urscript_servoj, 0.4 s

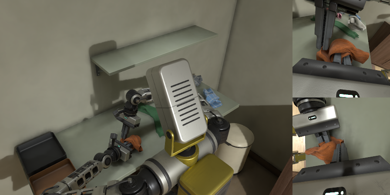R joints 89 26 -81 102 -81 78 -27, 400 16 55, -6 37 -93, 98 22 3, 2. L joints 72 56 -97 128 92 -6 156, 357 -6 31, 20 -94 -28, -98 -21 0, 4. Torso joints 223. Base. Camera -303 468 917, 61 -52 -60, -65 -76 0
servoj([1.5506, 0.4506, -1.4093, 1.7843, -1.4062, 1.3659, -0.4679]) # right
rq_move(250) # right
servoj([1.2599, 0.9730, -1.6906, 2.2389, 1.6049, -0.1102, 2.7231]) # left
rq_move(246) # left
set_torso([0.223])
set_base([0.000, 0.000, 0.0000])

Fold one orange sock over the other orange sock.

servoj([1.5711, 0.4579, -1.3988, 1.8092, -1.4097, 1.3715, -0.4486]) # right
rq_move(247) # right
servoj([1.2598, 0.9720, -1.6903, 2.2389, 1.6065, -0.1112, 2.7222]) # left
rq_move(255) # left
